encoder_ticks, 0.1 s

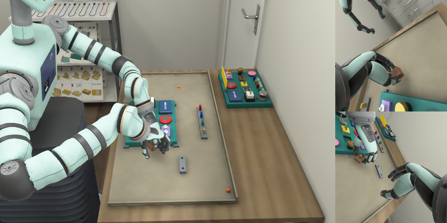R joints 39 82 -22 119 99 -71 34, 483 -288 948, 0 0 -100, 85 52 0, 39, tips 12 14 105, 18 65 106, 4 65 105. L joints 71 9 -54 88 65 -87 49, 473 -157 868, 4 2 -100, -57 82 0, 23, tips 13 -20 104, 18 -55 105, 3 -56 105. Torso joints 205. Base. Camera 514 -1069 1670, 1 81 -59, 100 -2 -1
2486,2984,1797,3407,3173,1238,2430,39,12,14,105,18,65,106,4,65,105,2853,2150,1429,3044,2791,1059,2606,23,13,-20,104,18,-55,105,3,-56,105,205,0,0,2048

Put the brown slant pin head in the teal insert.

2486,2984,1797,3406,3173,1238,2430,39,12,14,105,18,65,106,4,64,105,2847,2172,1428,3117,2768,954,2774,8,15,-41,98,17,-43,101,3,-49,103,205,0,0,2048
